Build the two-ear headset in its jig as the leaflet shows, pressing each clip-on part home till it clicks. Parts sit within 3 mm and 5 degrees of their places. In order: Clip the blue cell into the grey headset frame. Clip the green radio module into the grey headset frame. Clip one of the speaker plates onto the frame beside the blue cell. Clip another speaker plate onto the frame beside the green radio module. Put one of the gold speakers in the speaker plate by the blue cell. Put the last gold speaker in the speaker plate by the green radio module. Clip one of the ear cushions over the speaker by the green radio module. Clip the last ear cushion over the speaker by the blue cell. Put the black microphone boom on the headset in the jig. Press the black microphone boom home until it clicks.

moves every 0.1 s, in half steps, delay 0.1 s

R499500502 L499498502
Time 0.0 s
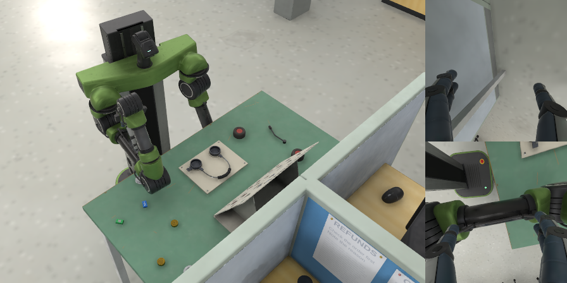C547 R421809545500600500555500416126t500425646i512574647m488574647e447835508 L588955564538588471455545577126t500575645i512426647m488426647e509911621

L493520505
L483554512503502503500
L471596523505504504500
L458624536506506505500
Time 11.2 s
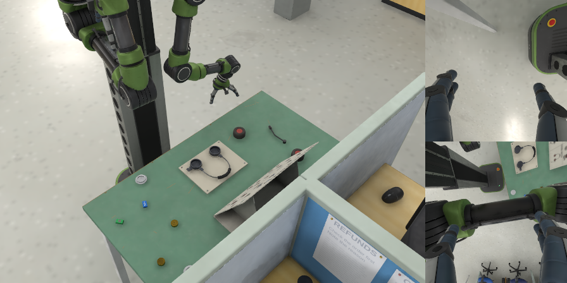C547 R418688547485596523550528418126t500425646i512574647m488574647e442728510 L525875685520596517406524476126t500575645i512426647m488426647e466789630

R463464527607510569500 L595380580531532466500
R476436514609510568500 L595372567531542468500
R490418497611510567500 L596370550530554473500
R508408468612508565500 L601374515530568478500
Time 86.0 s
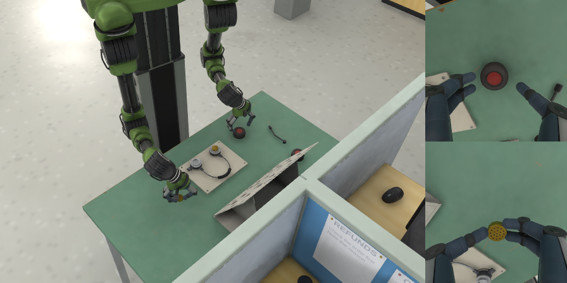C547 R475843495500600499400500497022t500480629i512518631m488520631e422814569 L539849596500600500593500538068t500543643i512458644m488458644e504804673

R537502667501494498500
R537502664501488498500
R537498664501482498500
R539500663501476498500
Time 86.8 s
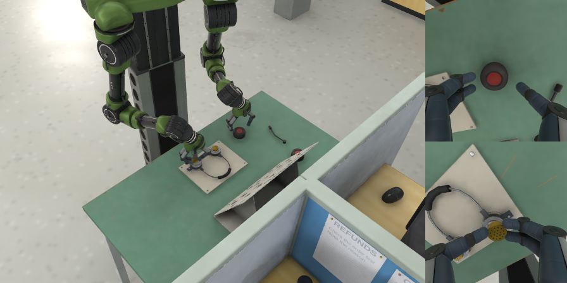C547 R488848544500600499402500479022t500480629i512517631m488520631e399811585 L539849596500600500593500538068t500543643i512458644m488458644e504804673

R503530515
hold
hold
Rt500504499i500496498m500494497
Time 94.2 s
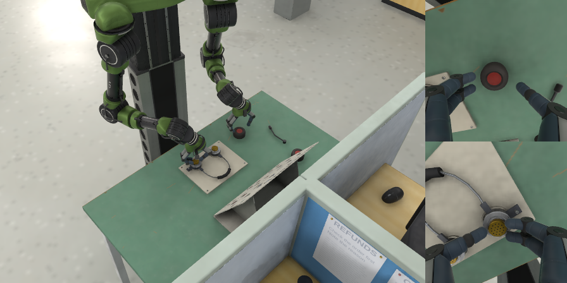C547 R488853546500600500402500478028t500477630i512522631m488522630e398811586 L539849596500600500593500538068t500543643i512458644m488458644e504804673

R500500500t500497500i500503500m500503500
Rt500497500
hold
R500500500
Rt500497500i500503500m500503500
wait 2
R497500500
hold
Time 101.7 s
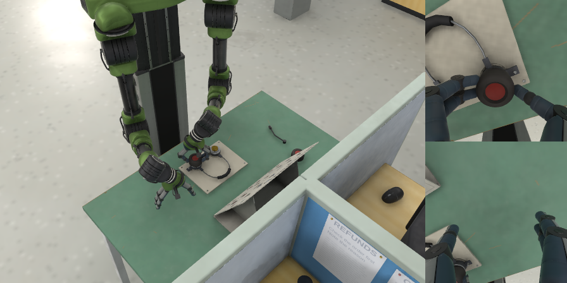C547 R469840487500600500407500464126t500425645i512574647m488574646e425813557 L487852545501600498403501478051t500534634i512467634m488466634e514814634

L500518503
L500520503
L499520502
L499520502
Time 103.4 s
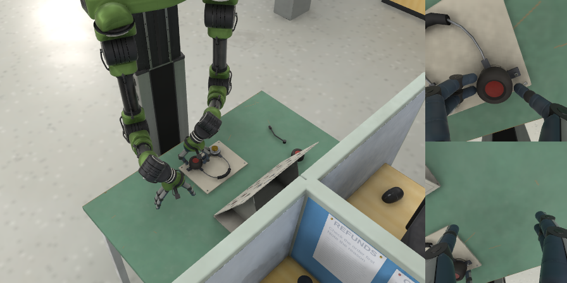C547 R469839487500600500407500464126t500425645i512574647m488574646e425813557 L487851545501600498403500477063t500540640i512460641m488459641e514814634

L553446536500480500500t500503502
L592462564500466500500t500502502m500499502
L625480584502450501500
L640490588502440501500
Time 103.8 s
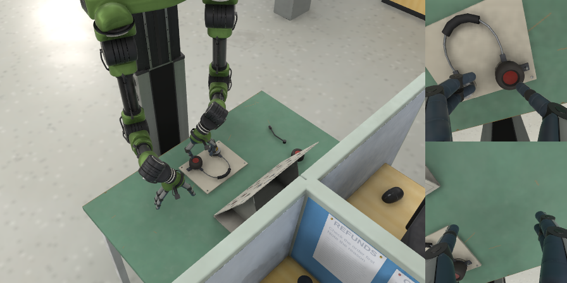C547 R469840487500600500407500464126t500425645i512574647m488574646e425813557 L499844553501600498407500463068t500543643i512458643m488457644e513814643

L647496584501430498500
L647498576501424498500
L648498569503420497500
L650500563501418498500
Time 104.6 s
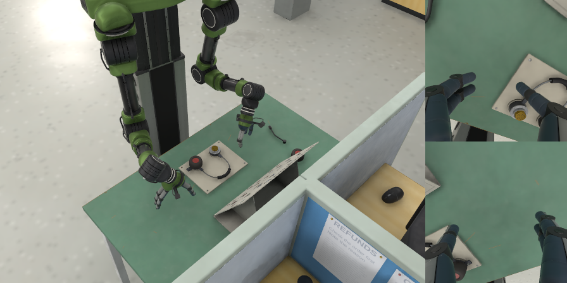C547 R469839487500600500407500464126t500425645i512574647m488574646e425813557 L549844573499600499470499405068t500543643i512458644m488457644e495811649

L672502513503430497500
L672502498501438498500
L670502478501450498500
L667500460501460498500
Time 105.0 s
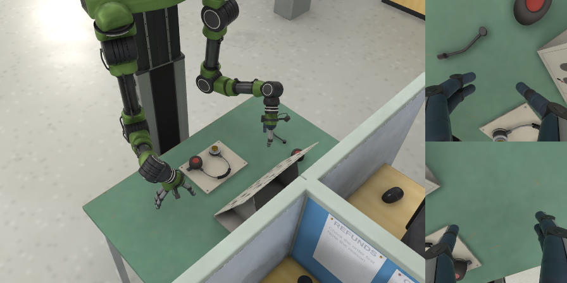C547 R469839487500600500407500464126t500425645i512574647m488574646e425813557 L576844573499600500506500400068t500543643i512458644m488457644e506814636

L657502441501470498500
L640508432500478497500
L603522443500486497500
L565532460500492497500
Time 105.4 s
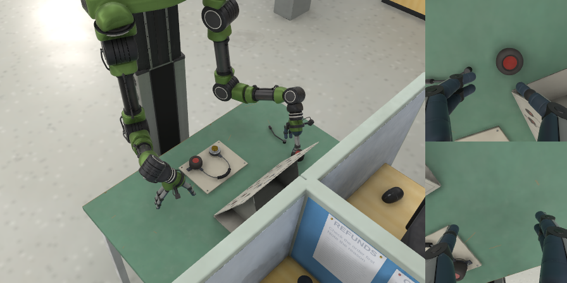C547 R469839487500600500407500464126t500425645i512574647m488574646e425813557 L600846563499600500521500402068t500543643i512458644m488457644e525813624

L531528482
hold
hold
hold
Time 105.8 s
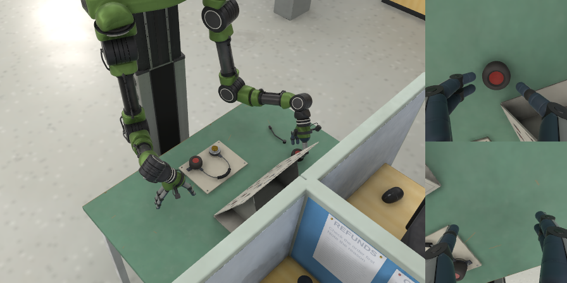C547 R469839487500600500407500464126t500425645i512574647m488574646e425813557 L604849561500600500522500403068t500543643i512458644m488457644e528813622

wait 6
L497498500
hold
hold
L499514502
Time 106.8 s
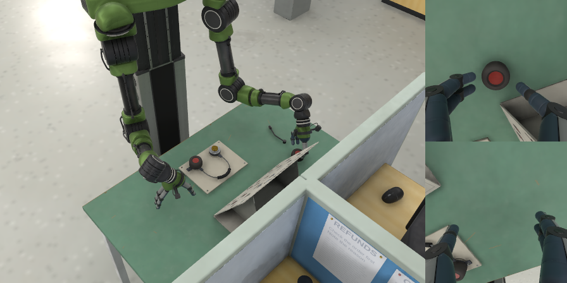C547 R469839487500600500407500464126t500425645i512574647m488574646e425813557 L604849560500600500522500403068t500543643i512458644m488457644e528813622

L500530503
L500544503
L500546503
L500536503
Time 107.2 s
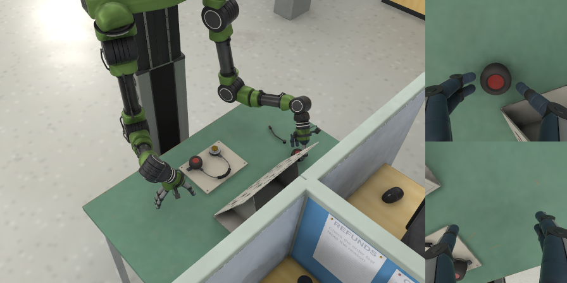C547 R469839487500600500407500464126t500425645i512574647m488574646e425813557 L604855561500600500522500403068t500543643i512458644m488457644e527813623

L499524502t500496494i500504494m500505494
Lt500495493i500505493m500506493
Lt500496493i500505493m500505493
Lt500496493i500504493m500504493
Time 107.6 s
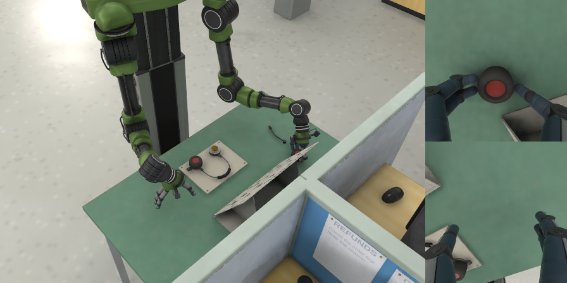C547 R469839487500600500407500464126t500425645i512574647m488574646e425813557 L604858561500600500522500403057t500538637i512464637m488464637e527813623

Lt500495493i500505493m500504493
Lt500499500i500505495m500505495
Lt500498502i500501502m500501502
Lt500494501i500502503m500502503
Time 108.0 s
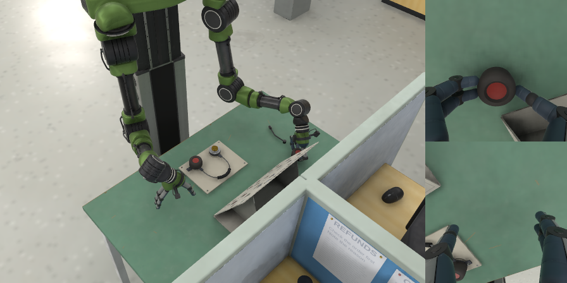C547 R469839487500600500407500464126t500425645i512574647m488574646e425813557 L604858561500600500522500403054t500538634i512467632m488466632e527813623

Lt500490498i500503502m500503502
Lt500492498i500505500m500505500
L500498503i500506499m500506499
L500492503
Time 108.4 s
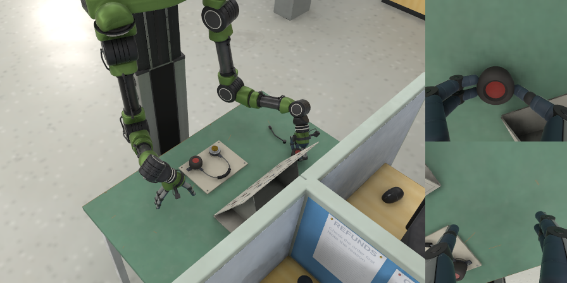C547 R469839487500600500407500464126t500425645i512574647m488574646e425813557 L604858561500600500522500403052t500535634i512465635m488465635e527813623

L499480504
L492448509500502500500
L479420519500506500500
L443412546500514500500
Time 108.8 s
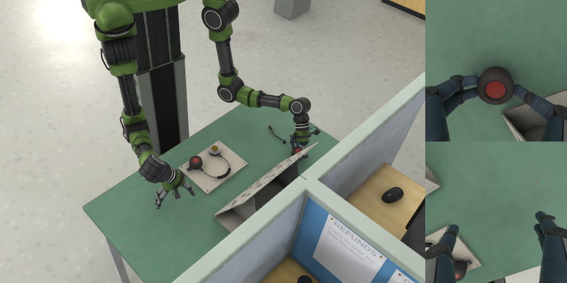C547 R469839487500600500407500464126t500425645i512574647m488574646e425813557 L603852562500600500521500402052t500535634i512466635m488465635e527813623

L403424572500522500500
L365450583499532502500
L342472576499540502500
L326488555500554503500
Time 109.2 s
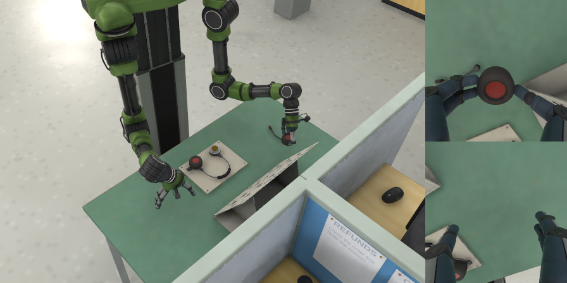C547 R469839487500600500407500464126t500425645i512574647m488574646e425813557 L585842574501600499506499400052t500535634i512466635m488465635e512814632

L318496533502566501500
L315500509502580501500
L312500494502590501500
L315500481500600503500
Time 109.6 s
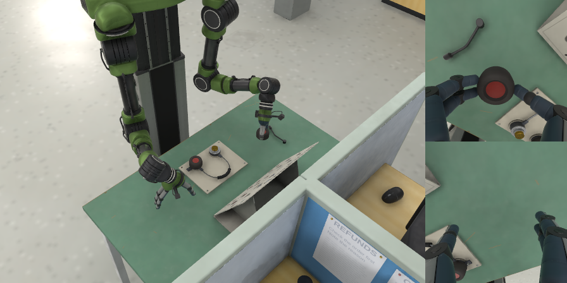C547 R469839487500600500407500464126t500425645i512574647m488574646e425813557 L556841577501600500466500406052t500535634i512466635m488465635e496812645

L319500473500606503500
L330500467500606503500
L339502462500602503500
L349506457500594503500
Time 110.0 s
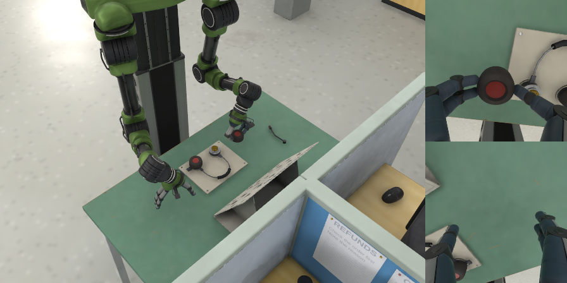C547 R469839487500600500407500464126t500425645i512574647m488574646e425813557 L528841573502600501420502440052t500535634i512466635m488465635e500811655

L360514456499584504500
L396524468499562504500
L436530480499538504500
L471524494
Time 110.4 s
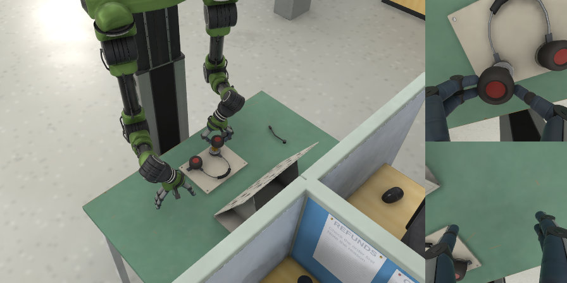C547 R469840487500600500407500464126t500425645i512574647m488574646e425813557 L509844567501600500403501475052t500535634i512466635m488465635e509812653

L488514498
hold
hold
hold
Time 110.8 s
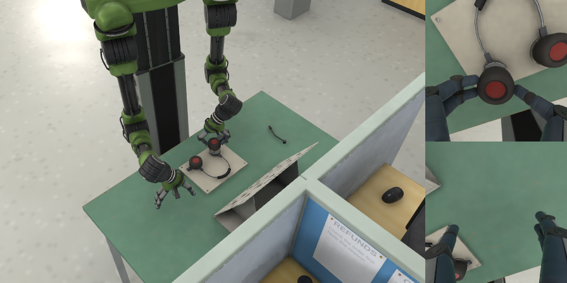C547 R469839487500600500407500464126t500425645i512574647m488574646e425813557 L508846566500600500403500477052t500535634i512466635m488465635e509812653

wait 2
L503508497t500489496i500510497m500510497
L504518493t500483494i500514496m500514496
L505526491m500514496
L502528494t500483493i500514495
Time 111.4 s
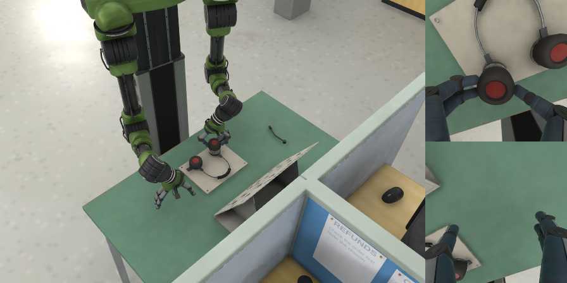C547 R469839487500600500407500464126t500425645i512574647m488574646e425813557 L508848566500600500403500477051t500534633i512466634m488466634e509812652

L501526498
L499524502m500514496
L499520502
L499520502
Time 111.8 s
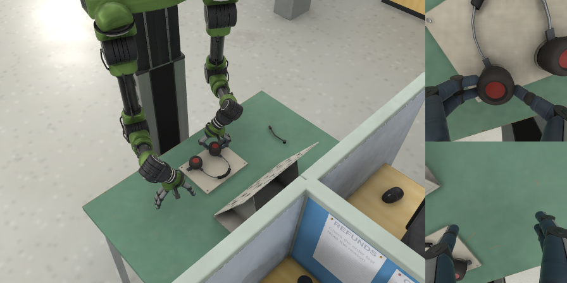C547 R469839487500600500407500464126t500425645i512574647m488574646e425813557 L508852565500600500403500477050t500534633i512466634m488466634e509812652

L499522504
L499524504500500500500
L499522502
L500524503
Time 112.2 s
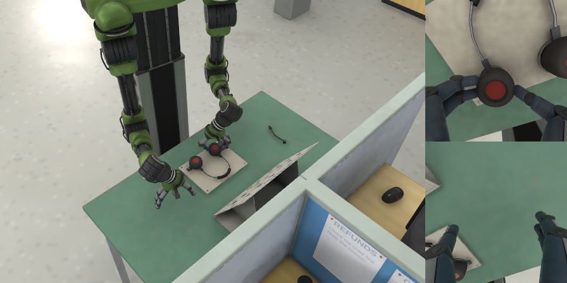C547 R469839487500600500407500464126t500425645i512574647m488574646e425813557 L508854565500600500403500477050t500534632i512466633m488467633e509812653

L500524503
hold
L500522503
hold
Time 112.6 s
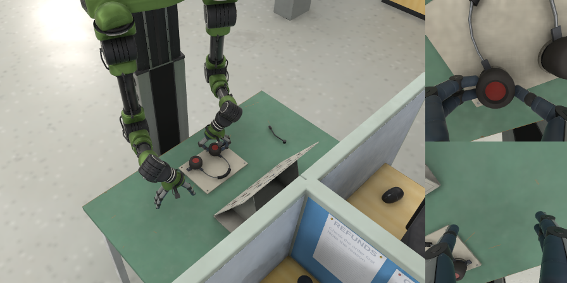C547 R469839487500600500407500464126t500425645i512574647m488574646e425813557 L508855565501600499403500477050t500534631i512466632m488466632e509812653

hold
L500514503t500491498i500507499m500507500
L500506500t500500501i500501500m500501500
L500498500t500501503i500499503m500499503
L500492500t500502505i500498505m500498505
Lt500503505i500497506m500499505
L499492502t500505508i500495508m500496508
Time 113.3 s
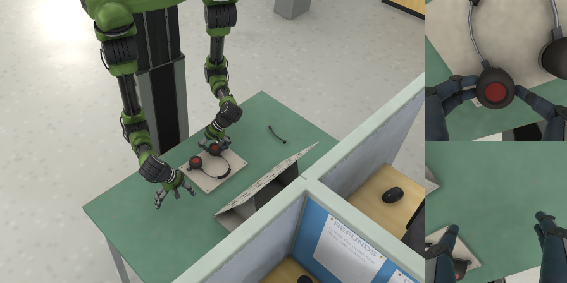C547 R469840487500600500407500464126t500425645i512574647m488574646e425813557 L509854565500600500403500478056t500537635i512464636m488463635e509812652

Lt500505506m500496507
hold
Lt500497495i500505493m500505493
Lt500495493i500505493m500505493
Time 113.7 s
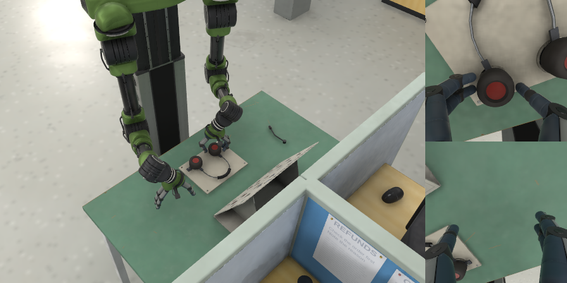C547 R469839487500600500407500464126t500425645i512574647m488574646e425813557 L508854565500600500403500478065t500542642i512459642m488459642e509812652

Lt500495493i500504493m500504493
Lt500496494i500504494m500504494
Lt500501501i500505495m500500501
Lt500501502i500505497m500500502
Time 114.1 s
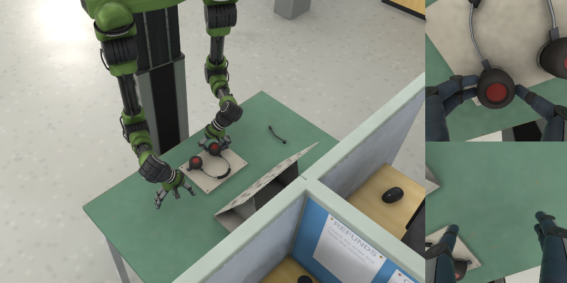C547 R469839487500600500407500464126t500425645i512574647m488574646e425813557 L508854565500600500403500477054t500537633i512466633m488465633e509812652

L499502502t500492498i500503501m500506499
L500506500t500482493i500506501m500512496
L500512500t500478490i500510499m500515494
L499514502t500481492i500513497
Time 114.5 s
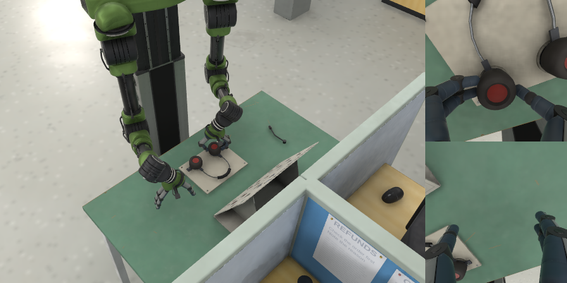C547 R469839487500600500407500464126t500425645i512574647m488574646e425813557 L508855564500600500403500477051t500534633i512467633m488464635e509812652

L500516503m500516495
L499516504t500484494i500514496
L500518503m500517495
L500518503
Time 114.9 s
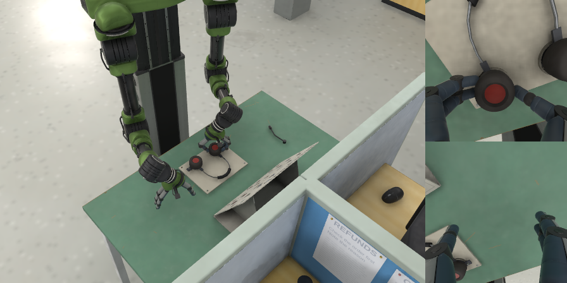C547 R469839487500600500407500464126t500425645i512574647m488574646e425813557 L508856564500600499403500478050t500533631i512467633m488464634e509812652

hold
hold
hold
L500504503
L502494504
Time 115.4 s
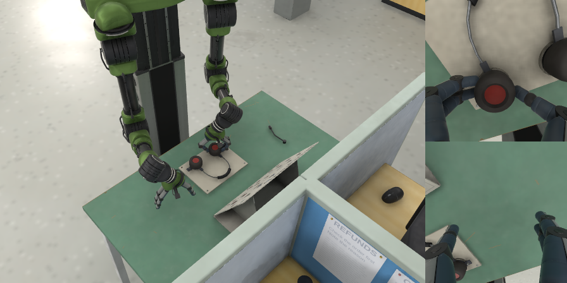C547 R469839487500600500407500464126t500425645i512574647m488574646e425813557 L508856564500600499403500478050t500533631i512467633m488464634e509812652

L500484503
L500476503
L497470503
L499468504
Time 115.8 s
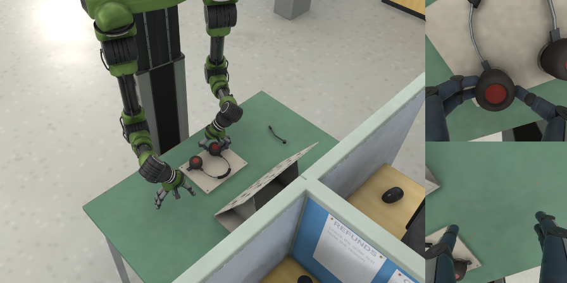C547 R469839487500600500407500464126t500425645i512574647m488574646e425813557 L509853564500600500403500477051t500534631i512467633m488464634e509812652

L499476504
hold
hold
hold
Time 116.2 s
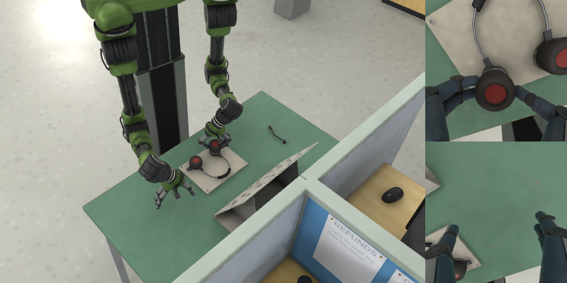C547 R469839487500600500407500464126t500425645i512574647m488574646e425813557 L509850565500600500403500477051t500534631i512467633m488464634e509812652

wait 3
L499506502483500501500
L500510503471500504500
L500510503471500504500
hold
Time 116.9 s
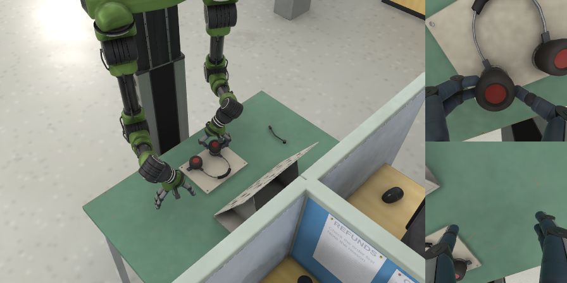C547 R469839487500600500407500464126t500425645i512574647m488574646e425813557 L509851565498599489403496478051t500534631i512467633m488464634e507810658

L499500502492500501500
L499500502
hold
hold
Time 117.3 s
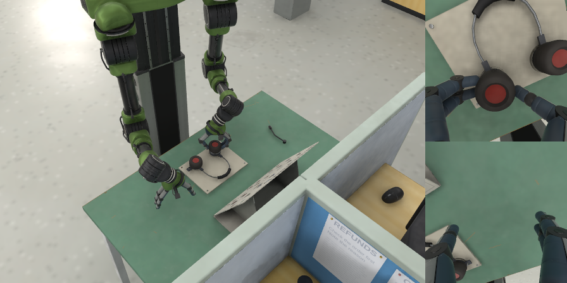C547 R469839487500600500407500464126t500425645i512574647m488574646e425813557 L509852564498599485403494478051t500534631i512467633m488464634e506810659

hold
hold
hold
hold
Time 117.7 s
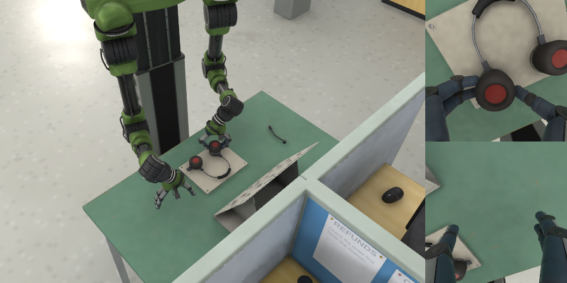C547 R469839487500600500407500464126t500425645i512574647m488574646e425813557 L509852564498599485403494478051t500534631i512467633m488464634e506810660

hold
hold
L502500501
L502502501
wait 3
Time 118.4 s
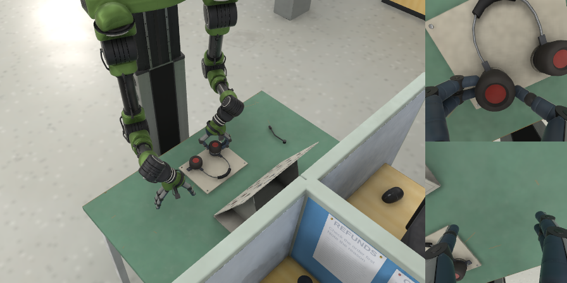C547 R469839487500600500407500464126t500425645i512574647m488574646e425813557 L509852564498599485403494478051t500534631i512467633m488464634e506810659

L499504502t500482494
L497508503
L497512503
L497512503
L499514502
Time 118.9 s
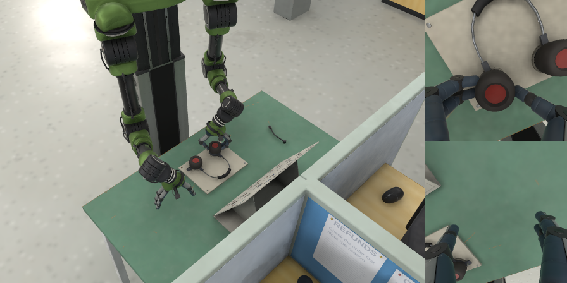C547 R469839487500600500407500464126t500425645i512574647m488574646e425813557 L509854564498599485403494478051t500533631i512467633m488464634e506810660

L499514502
L499516502
L499516502
L500518500
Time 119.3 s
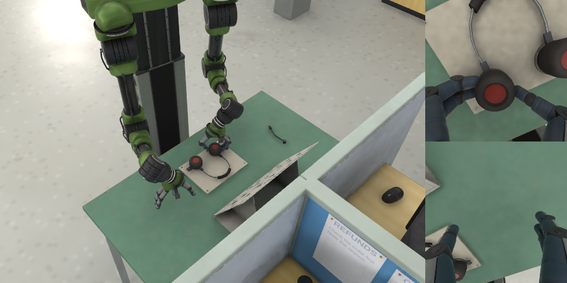C547 R469839487500600500407500464126t500425645i512574647m488574646e425813557 L508856564498599485403494478051t500533631i512467633m488464634e506810660

L500518500
hold
hold
hold
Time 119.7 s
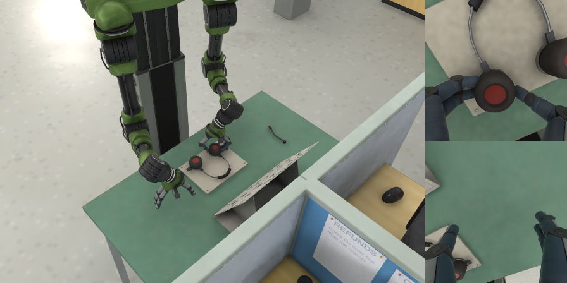C547 R469839487500600500407500464126t500425645i512574647m488574646e425813557 L508857564498599485403495478050t500533631i512467632m488464634e506810660

L500506500t500486496i500511498m500513497
L502500501t500495499i500504499m500505499
L502496501t500501501i500500501m500500501
L500490500t500502503i500498503m500498503
L499484502t500503505i500498505m500498505
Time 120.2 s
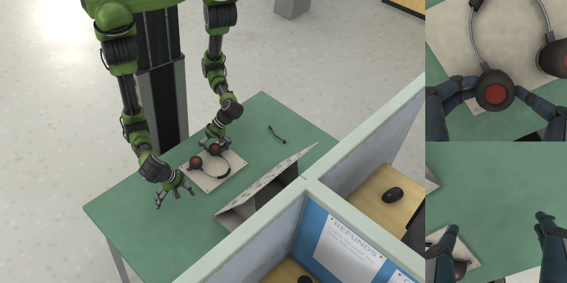C547 R469840487500600500407500464126t500425645i512574647m488574646e425813557 L509856564498599485403495478055t500536633i512465634m488462636e506810660

L497476500t500502506i500499505m500497506
L499472502t500505508i500495507m500497507
R503498505500498500500t500505500i500495500m500495500 L500466500m500498504
R520498522500494500500t500513500i500488500m500487500 L506452502500498500500
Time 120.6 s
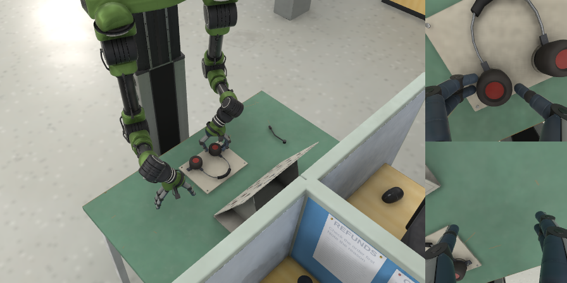C547 R469839487500600500407500464126t500428646i512571647m488571647e425813557 L509851564498599485403494478065t500541641i512460642m488458643e506810659

R546498544500488500500t500512500i500489500m500488500 L517434504500494500500t500501501
R579500574500480500500t500511500i500490500m500489500 L556432511503476500500
R604500597500472500500t500511500i500489500m500488500 L598440520503458500500
R619502613501470498500t500512500i500489500m500488500 L637462529506442500500
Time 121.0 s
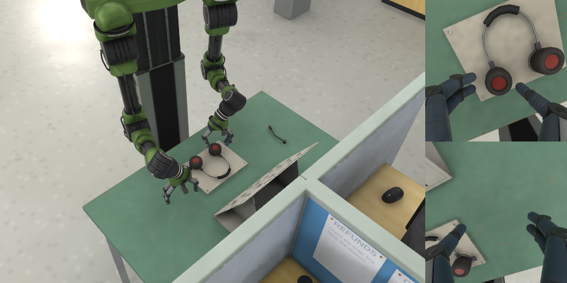C547 R480839496500600500411500455100t500441646i512559647m488557647e426813560 L516842565499599486405494468066t500542642i512459642m488458643e504810657

R627500617501470498500t500511500i500490500m500488500 L657480537506434500500t500505504i500496505m500496504
R630504619501472498500t500511497i500489499m500488496 L667496543507432501500t500513504i500488504m500488504
R631508620501472498500t500511492i500489495m500488491 L670502549507432501500t500520503i500481503m500481503
R630510622501476498500t500513487i500489491m500487486 L672502553507434501500t500521501i500476501m500481501
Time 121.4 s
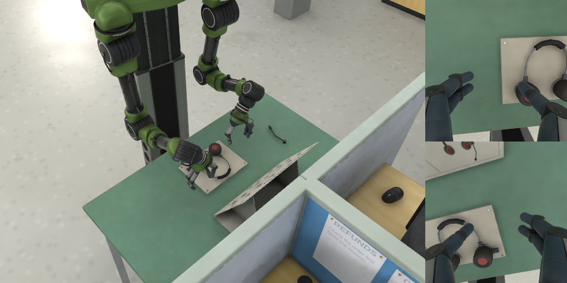C547 R501840515499600500419499441069t500456643i512544646m488541643e430813562 L542840571502599489423495436089t500554646i512448647m488447647e498812648

R629510623501478498500t500513487i500487485m500488488 L672500556507436501500t500518501i500481501m500479500
R627506625501482498500t500512491i500489488m500489492 L671498557507442501500
R629504626500484497500t500511496i500489493m500490497 L670498559507446501500t500508499i500494499
R627504625500488497500t500509499i500490498m500490499 L669496563507450504500
